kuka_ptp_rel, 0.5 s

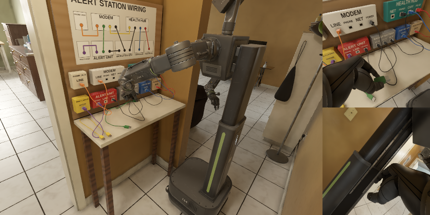R joints 39 57 -114 116 -59 45 63, 52 -117 857, -45 35 -82, -57 60 56, 17, tips 13 19 105, 12 60 106, 5 37 63, -8 34 55, -18 33 50. L joints 82 110 -109 106 126 -42 -21, 315 452 995, -17 -48 -86, -99 6 16, 5, tips 13 -27 105, 13 -50 105, 5 -38 52, -9 -36 47, -18 -35 43. Torso joints 829. Base. Camera -367 1019 1386, 58 -69 -44, -74 -67 7

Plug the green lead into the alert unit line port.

R: GRIP(16.5)
L: PTP_REL {A1 -13.43, A2 1.37, A3 14.91, A4 5.63, A5 -19.58, A6 2.40, A7 45.73}
L: GRIP(0.0)
